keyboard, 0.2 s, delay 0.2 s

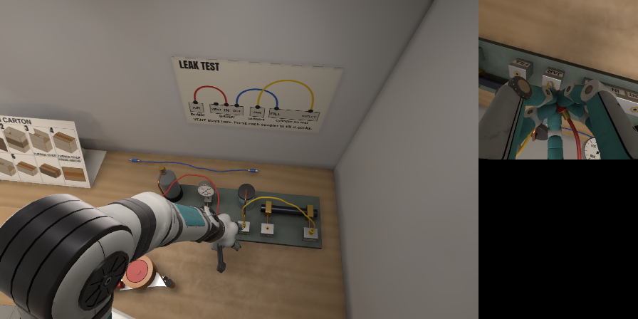R -31 890 263, 24 95 17, -65 3 76, 15, tips 0 -13 142, 9 -3 140, 13 10 143, -14 10 143, -10 -3 140. Base. Camera 1069, 0 85 53, 100 0 0

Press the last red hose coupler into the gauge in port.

> a9 r4 w6 i4 j3 x15
